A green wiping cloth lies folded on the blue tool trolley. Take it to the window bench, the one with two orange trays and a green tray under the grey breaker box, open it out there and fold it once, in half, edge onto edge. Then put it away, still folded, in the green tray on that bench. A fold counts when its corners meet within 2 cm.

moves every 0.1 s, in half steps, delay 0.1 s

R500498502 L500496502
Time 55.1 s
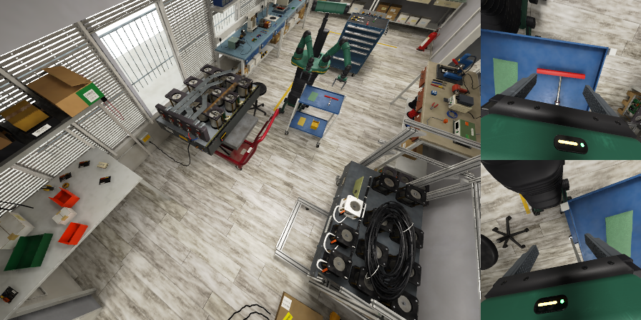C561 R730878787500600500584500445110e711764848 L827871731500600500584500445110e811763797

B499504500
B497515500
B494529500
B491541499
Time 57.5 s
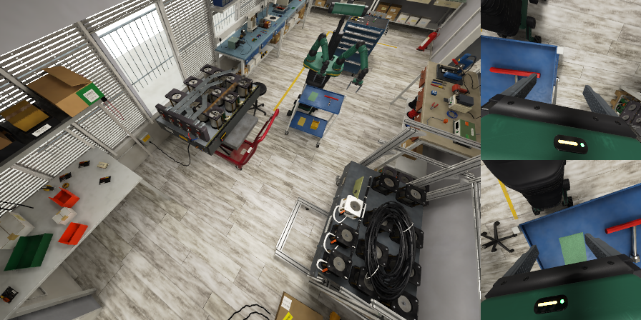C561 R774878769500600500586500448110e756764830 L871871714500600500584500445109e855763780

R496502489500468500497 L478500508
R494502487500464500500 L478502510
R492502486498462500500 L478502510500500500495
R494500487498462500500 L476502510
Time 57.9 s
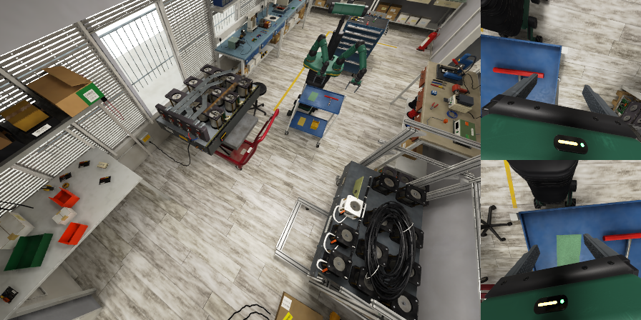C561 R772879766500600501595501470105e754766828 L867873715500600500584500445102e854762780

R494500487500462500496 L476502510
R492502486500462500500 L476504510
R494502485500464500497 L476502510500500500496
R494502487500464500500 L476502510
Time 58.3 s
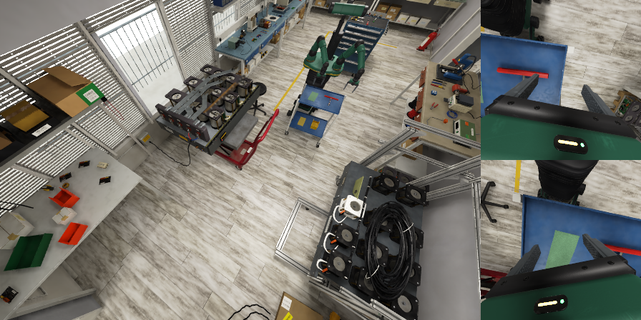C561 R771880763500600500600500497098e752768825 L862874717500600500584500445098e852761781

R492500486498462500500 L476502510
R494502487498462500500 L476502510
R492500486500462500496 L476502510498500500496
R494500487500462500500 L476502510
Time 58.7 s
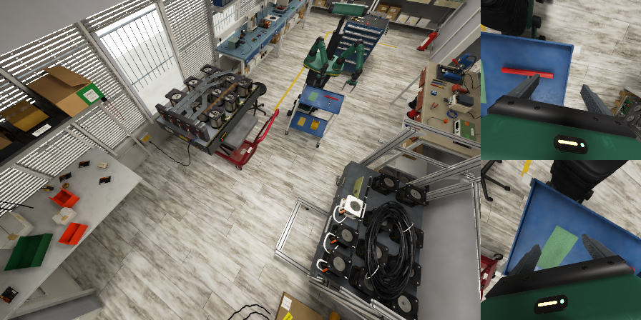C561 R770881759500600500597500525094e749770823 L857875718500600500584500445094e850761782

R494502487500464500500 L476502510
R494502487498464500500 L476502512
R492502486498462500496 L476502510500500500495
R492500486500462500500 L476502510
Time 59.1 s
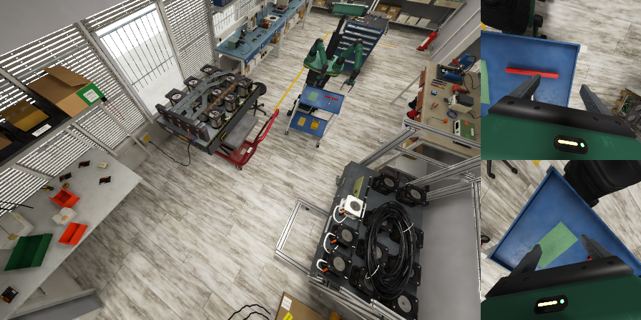C561 R769882755500600500585500553090e746774820 L851876720501600500584499445089e848760783

R494502487500462500497 L476504510
R494502485498462500500 L476504510
R492502486500464500500 L478502510500500502496
R494500487500464500500 L476502510
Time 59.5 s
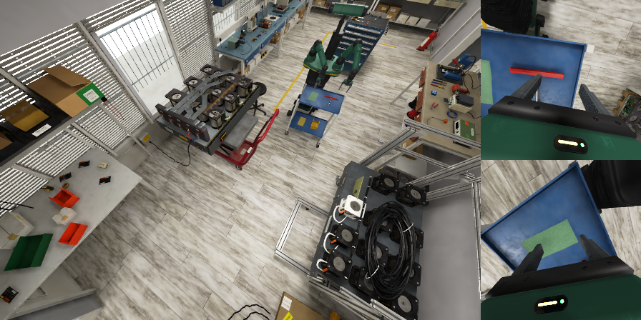C561 R767883752500600500567500574087e744777817 L846878722500600500584500445085e846760783

R494502487500462500496 L476502510500500500500
R492502486498462500500 L476502510
R492502486498462500500 L474502510500500500496
R493500485498462500500 L469504513
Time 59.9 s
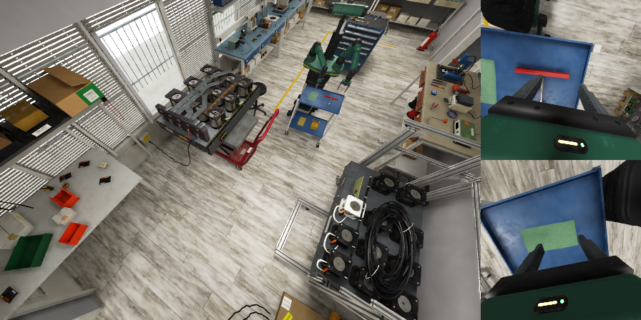C561 R766883749500600500547500588083e742780815 L842879723500600500584500445081e845760783

R495502483500464500496 L467504517500498500497
R495504481500464500500 L460506518
R495504481500462500500e487530482 L456506521
R494504479498462500500 L451508526
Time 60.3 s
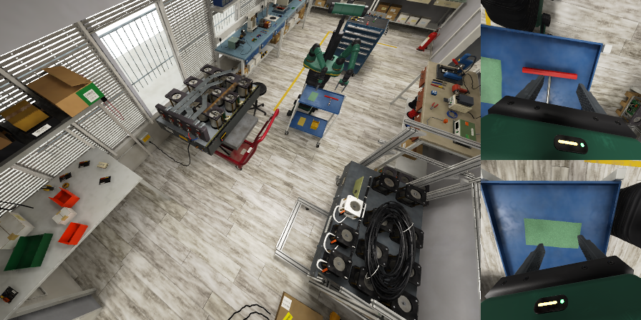C561 R765885744500600501518499598079e739785811 L833881726500600500584500446078e842759784

R494506479498462500495 L447508527500500500496
R494506479500462500500 L442510529
R494506477500464500500 L440510530
R496508475498464500500 L440510530
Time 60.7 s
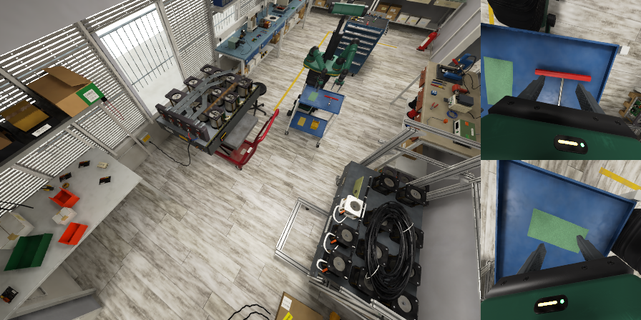C561 R764887739500600501490499600074e738791808 L821884732501600500584499446074e838759785

R496508475498462500496 L440510530500500502496
R496506477498462500500 L438510530
R494506477498462500500 L438510530500500500497
R494506475498462500500 L440510532
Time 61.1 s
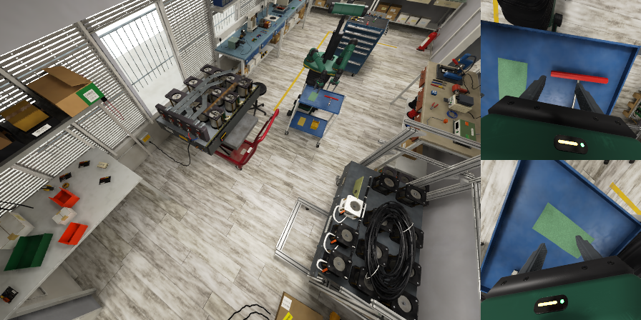C561 R763889733500600501463500593070e739797804 L809886738501600500584499446067e832760785

R494506475500462500495 L440510530
R494506475500464502500 L440510530
R494506475498464502500 L438510530500500502496
R494506477498462500500 L438510530
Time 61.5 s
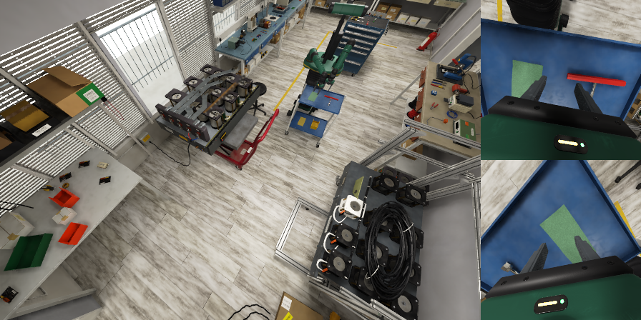C561 R762891728500600501440499580065e741804801 L796889743501600500584499446063e826761784

R494506477498462500496 L440510530
R496508477498464500500 L442510531
R497506479498466500500 L445510527500500500497
R497504483500474500500 L457508523
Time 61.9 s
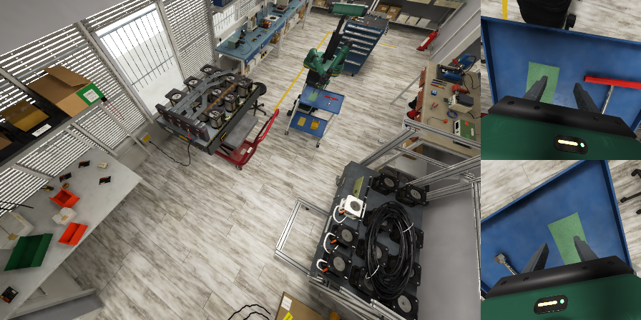C561 R761893722500600501421500561061e745811798 L784892749501600500584499446060e820763784

R496502489500482502500 L469502515
R499500496 L484500509
hold
R500496502498500500500
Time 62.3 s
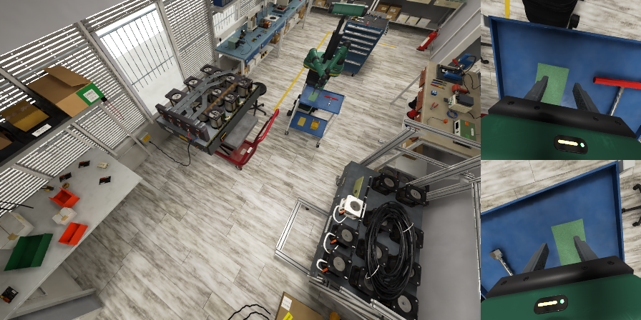C561 R760893720500600501416499554061e747814797 L780893751501600500584499446060e817764784

R499496504
hold
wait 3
R501494504 L501494504
R501492504
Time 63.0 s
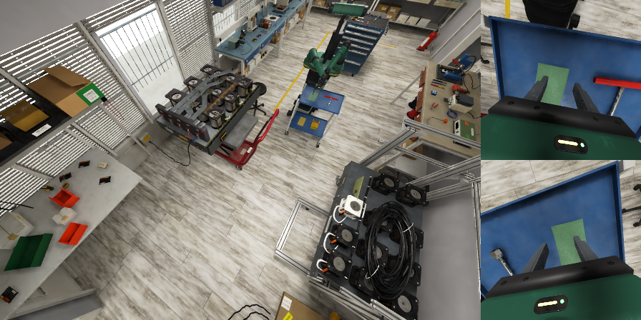C561 R760893720500600500416500554061e746813797 L780893751500600500584500446060e817764784

hold
L500496502
hold
hold
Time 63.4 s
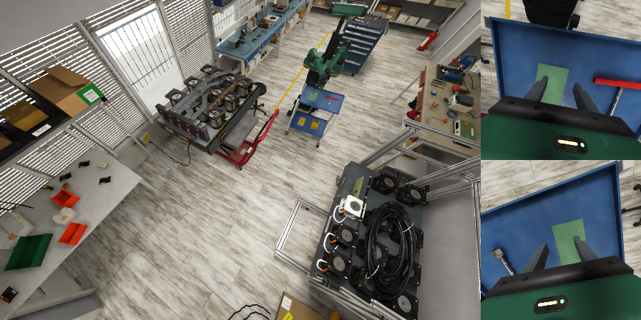C561 R761892721500600500416500554061e746813797 L780892751500600500584500446060e818764784

R498516502 L500518502
R496538499 L499538504500500502500
R495556495502498502500 L498554502502500502500
R497562495 L498560502
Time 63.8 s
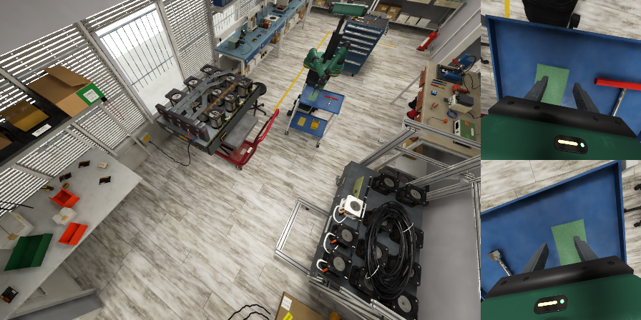C561 R760898720500600500416499554061e748818796 L780898751500600500584500446060e815767780

R496558497 L500556502500498502500
R498548500500500502500 L500548502
R498536502 L499536504500500502500
R500526502 L499526504
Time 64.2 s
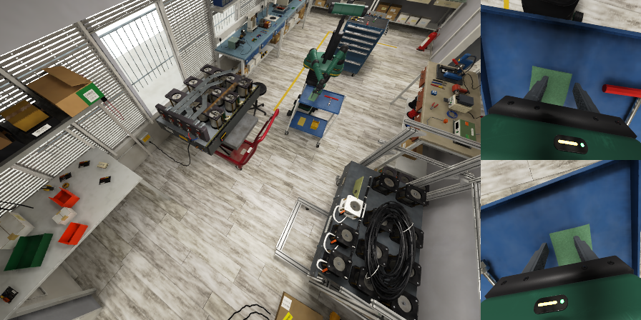C561 R759909719499600502415498553061e751825795 L780909751499600501585501447060e811773776

R500514502 L500512502
R499502504
hold
L500500502
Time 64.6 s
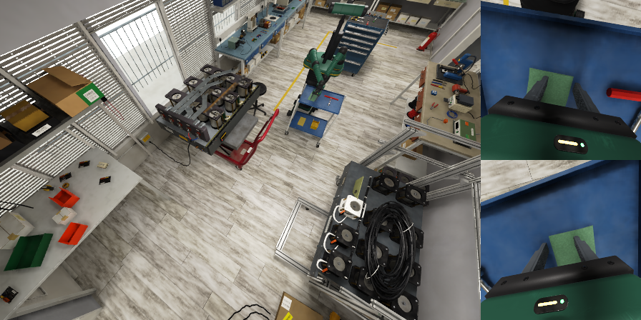C561 R760912719498600501415497553061e752828794 L780912751498600501585502447060e809775774

hold
R497500506500500500492 L499500504500500500492
R495500507 L495500505
R493500507500500498485 L493500507498500498486
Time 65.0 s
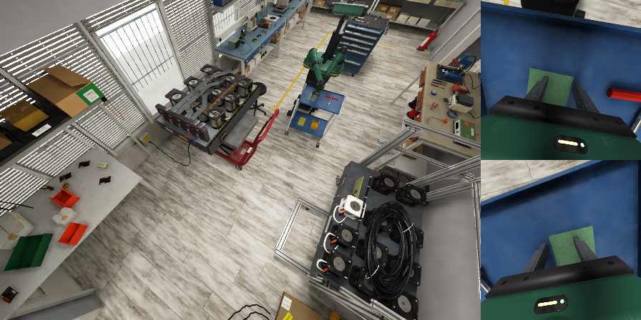C561 R759912719497600501415497553053e752828794 L779912751498600501585503447052e809775774

R491500507 L491500507
R490500509500500498490 L493500507500500500490
R490500509500500500490 L493500507500500500490
R493500507498500500494 L493500505500500498494
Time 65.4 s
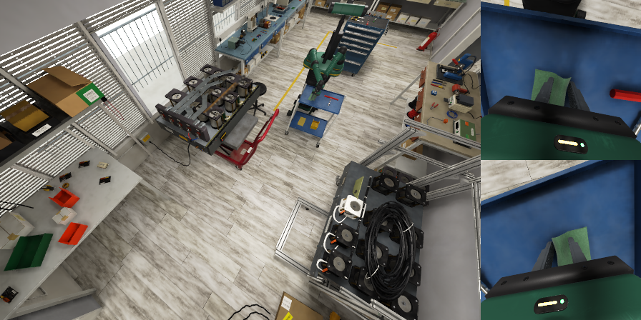C561 R758912720498600502415497553035e749827795 L778912752498600501585502447035e808775775

R490500509 L493500507
R490500509500500500492 L493500507500500500492
R491500507 L493500507
R493500507500500500492 L493500507500500500492
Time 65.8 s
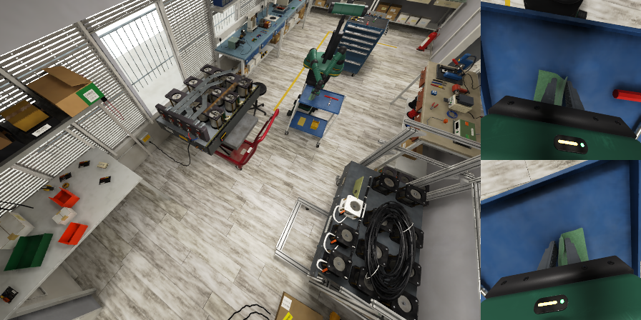C561 R756912721498600501415497553021e747825795 L776912753498600501585502447021e807775775

R491500507 L492500509
R491502507500500498495 L494500509500500498495
R489502506 L494500509
R489502506498500500495 L494500509
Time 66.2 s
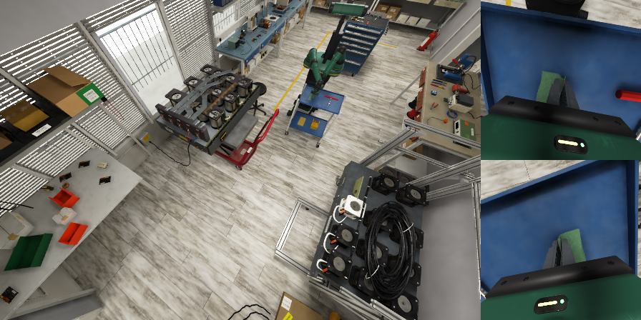C561 R755912722499600502415498553008e745824796 L774912754498600501585502447008e806775776

R488502508 L492500509
R491502507 L495500507
L497500506
hold
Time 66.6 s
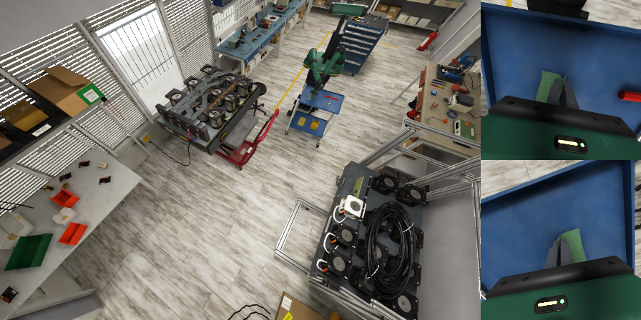C561 R754912723499600501415498553004e743822796 L773912755498600501585502447008e805776776

hold
R496480501e491496503 L501478504
R496458501 L501456504498500498500
R498438502498500498500 L501438504
R499428508498502498500 L503432507498502498500
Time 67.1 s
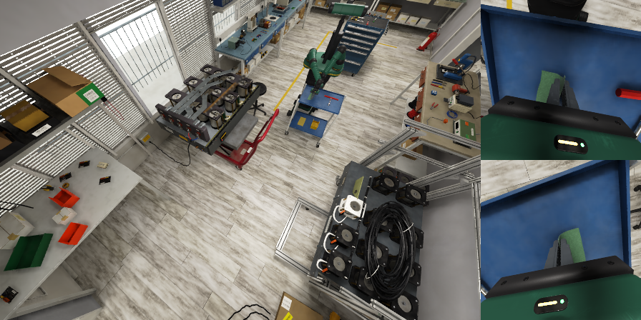C561 R753908723499600501415498553004e741818797 L773907755499600500585501447008e808771780

R491428517498512498500 L505434507500512498500
R485438530498524498500 L508442512500522498500
R477456541500532500500 L510458514500532498500
R473470548500538500500 L511474516500538498500
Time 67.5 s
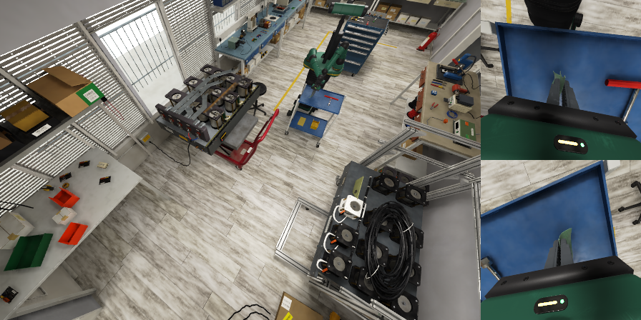C561 R751895727500600500422500562004e735806802 L774894756499600499579500438008e815764786

R473478552500540500500 L509482516500540498500
R474480554500540498500 L510482514500540500500
R476480557502542498500 L508482514500538500500
R476480559502542500500 L506482511500538500500
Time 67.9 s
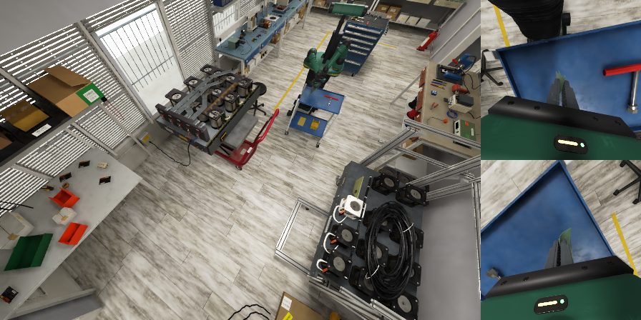C561 R747892735500600499439500579004e729798808 L776891758500600499560500420008e818762787

R478480559502540500500e477458541 L504482511500540498500
R480480559502540500500 L504482511500540498500
R482482560502540500500 L502484511500540500495
R484482560500542500500 L501484508500540500500
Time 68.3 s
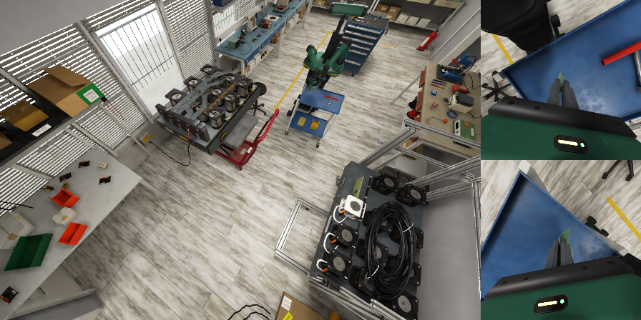C561 R742888748500600500467500594004e725785819 L777887761500600499532499405008e822760789

R488480561500542500500 L499482506500538500500
R490480561502542500500 L497482508500538500500
R490482561502540500500 L495482507500540500500
R492482561502540500500 L493482507500540500500
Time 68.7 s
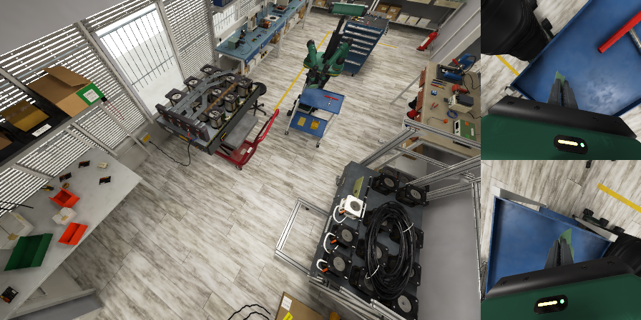C561 R739885760500600500496500600004e725776828 L776884762500600499504499400006e824759790

R493480562502542498500 L490482509500540500500
R495480562502542498500 L488482508500540500500
R497482562500540500500 L486482508500540500500
R500482561502540500500 L486482508500540500500e506502491
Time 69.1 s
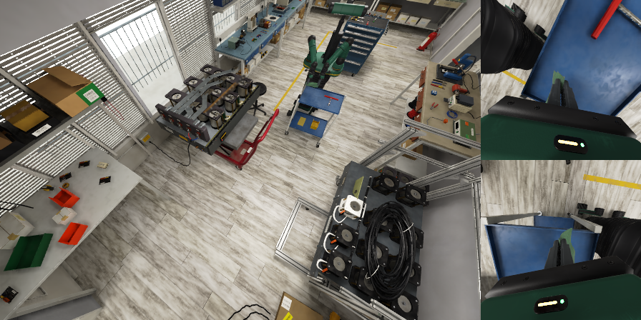C561 R738881772500600500524500597004e729767838 L774881763500600500475500403006e825759790

R502482557502540500500 L486484510500538500500
R503484553502538500500 L485484507500536500500
R503488543502530500500 L487486506500528500500
R503490531500520500500 L491490505500520500500
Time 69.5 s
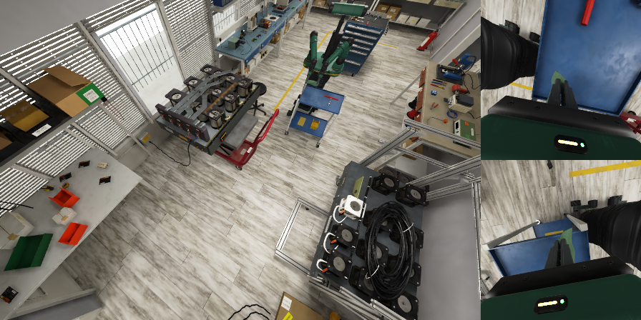C561 R738879782500600500547500588004e734762844 L771878765500600500453500412006e826759789

R501494516500510500500
R501496508 L500496502500504500500
hold
hold
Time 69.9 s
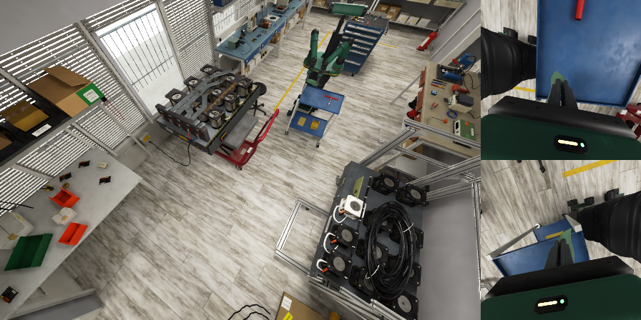C561 R738878786500600500555500584004e736760847 L770877765500600500445500417006e825759789

hold
R500492502 L502492500
R500480502e494486499 L502480500e500484500
R502464502e492470497 L502466500e498468498
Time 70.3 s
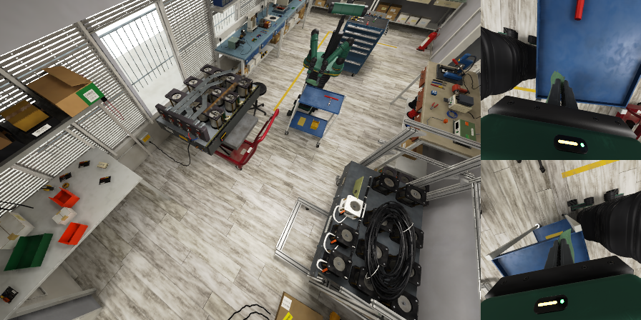C561 R738877786500600500555500584004e736760847 L770877765500600500445500417006e826759789

R502452502e496458497 L502452502e500456498
R502444502e504454503 L502444502e503454505
R500446502e502456502 L502446500e503456505
R500452502e498460498 L502454502e500458500
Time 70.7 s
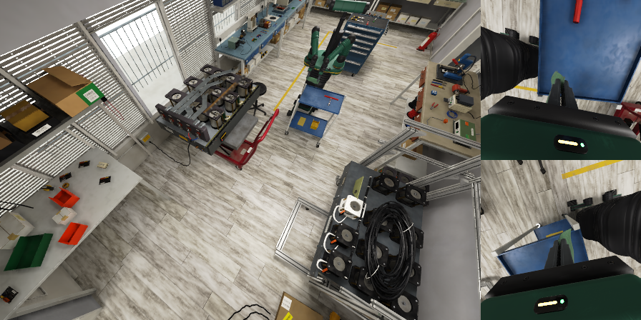C561 R738867786500600500555500584004e736749848 L770867765500600500445500417006e826749790

R500458502e497460495 L502458502e499460496
R500454502e498458498 L502454500e500458498
R502454502e498458498 L502454500e500458498
R502454502e500458498 L502454502e500458500
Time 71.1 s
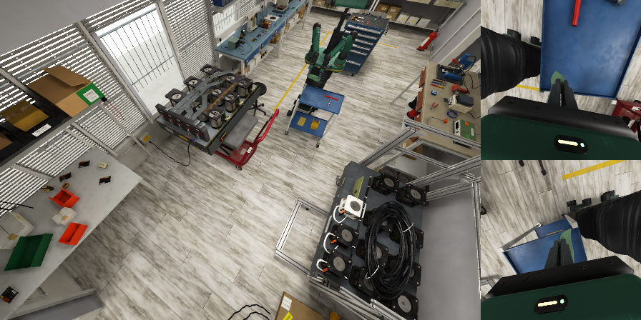C561 R738858786500600500555500584004e736740848 L770858765500600500445500417006e826740790

R502458502e499460496 L504458503e498460498
R500458502e499460496 L502458500e498458498
R500458502e497460495 L502456500e499458496
R502462502e495460493 L502462500e497460493
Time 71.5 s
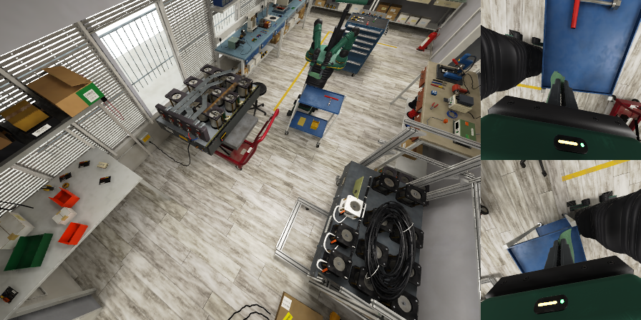C561 R738849786500600500555500584004e736732848 L770849765500600500445500417006e826731790

R502474502e493470491 L502474502e495470493
L502488502
hold
hold
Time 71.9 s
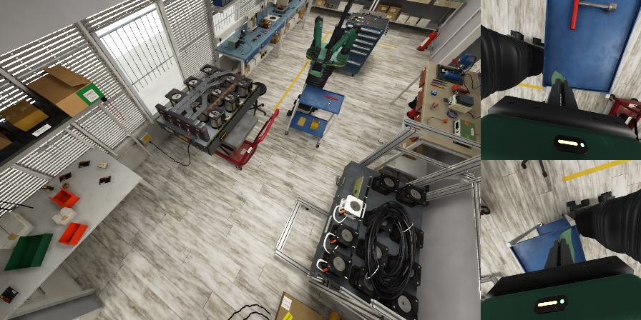C561 R738845786500600500555500584004e735728847 L770845765500600500445500417006e825727789

hold
hold
B500501500
B498505500
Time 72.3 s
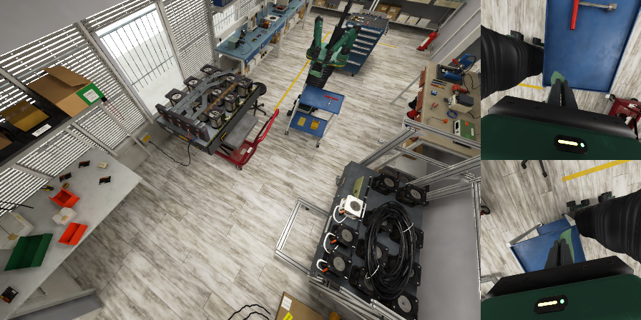C561 R738845786500600500555500584004e735728847 L770845765500600500445500417006e826727789

B492513499
B486523499
B481533498
R516492499 B476542498
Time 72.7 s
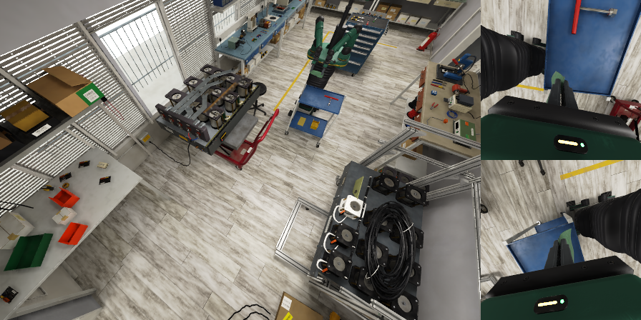C561 R745846786501600500555500583004e742728847 L776845765501600500445500417006e832727789

B472548498
B469552497
B468554497
B468554497
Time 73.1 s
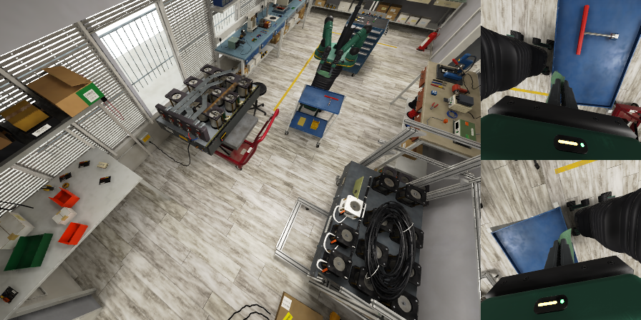C561 R771845785500600500556500583004e766728846 L803845763500600500444500417006e855727787

B469552497
B472548497
B476542498
B480534498
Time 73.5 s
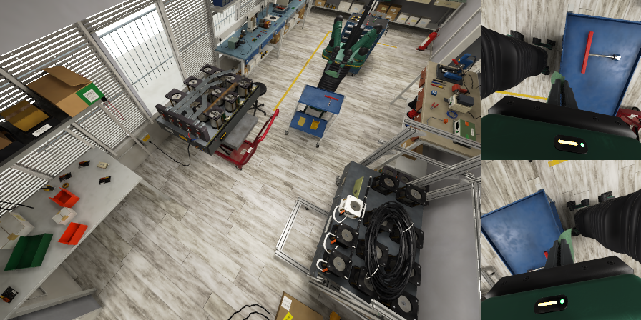C561 R797845784500600500557500583004e792728845 L828845762500600500443500418006e881727785

B485525499
B492514500
B497506499
B498506498
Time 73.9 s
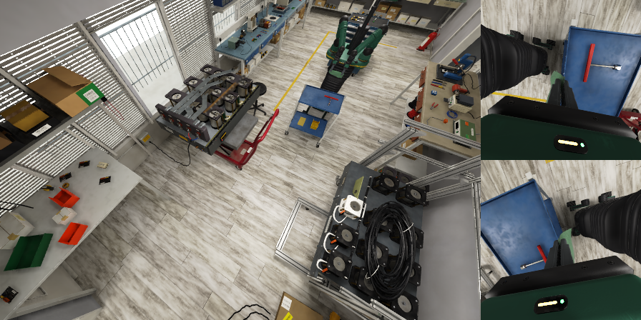C561 R808845783500600500557500582004e805728845 L839845761499600500443500418006e893727784

B497512496
B495520494
B493529492
B492536490
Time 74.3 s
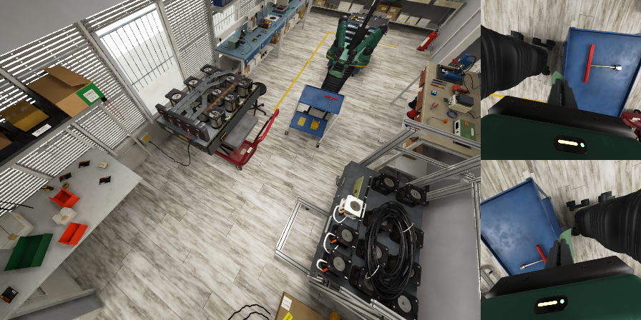C561 R812845783501600499558500581004e813728843 L842845761501600500441500419006e901727781

B490542488
B488548486
B487553485
B486557484
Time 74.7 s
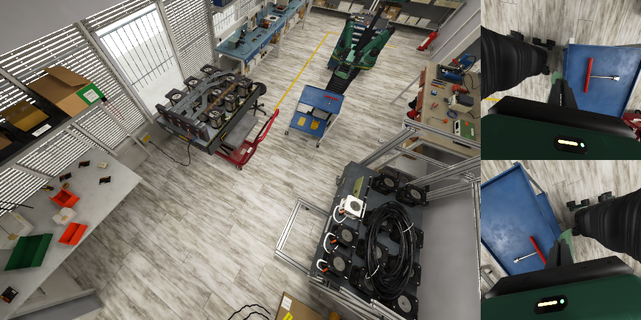C561 R831845776500600500561500579004e833728837 L860845753500600500438500421005e918727772

B485561482
B485564481
B485566481
B484568481
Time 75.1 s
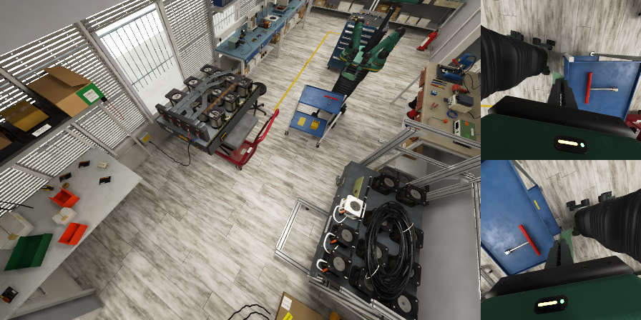C561 R853845769500600499566500575004e859728830 L881845744500600500434500425005e940727760

B483569480
B484568480
B485566481
B485564482
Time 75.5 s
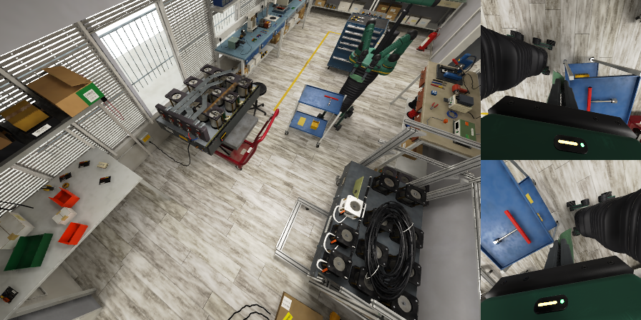C561 R877845759500600500570500571004e886728820 L904845732500600500430500429005e963727745

B485561483
B486557483
B487553485
B489547487
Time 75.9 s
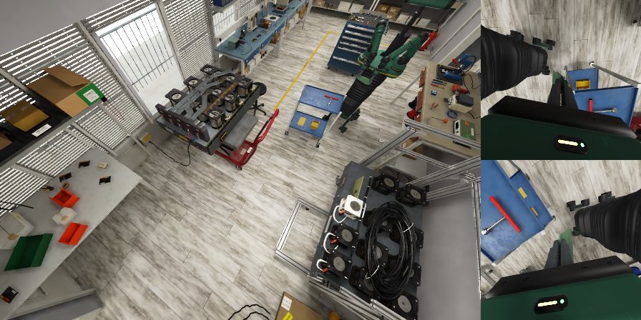C561 R897845749500600500574500567004e908728810 L922845721500600500426500433005e981727731

B490541488
B491534490
B493527492
B495520494
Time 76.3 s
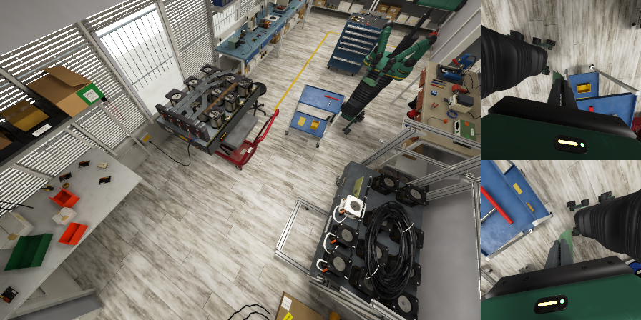C561 R908845743500600500576500565004e920728804 L932845715500600501424500435005e990727724

B497513496
hold
B503505500
B507512499
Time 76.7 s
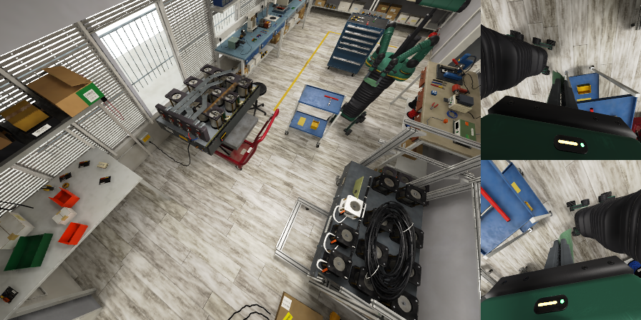C561 R911845741500600500576500565004e925728801 L935845713500600500423500436005e995727719

B512522497
B517531496
B521539496
B525545495
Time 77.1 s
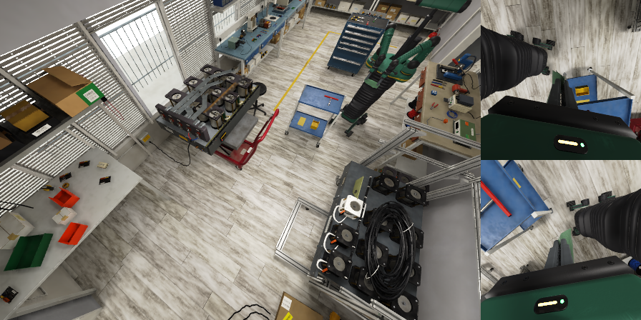C561 R911845732501600499577500564004e927728792 L935845703500600499423500436005e996727710

B528549494
B530553494
B532556494
B533558493
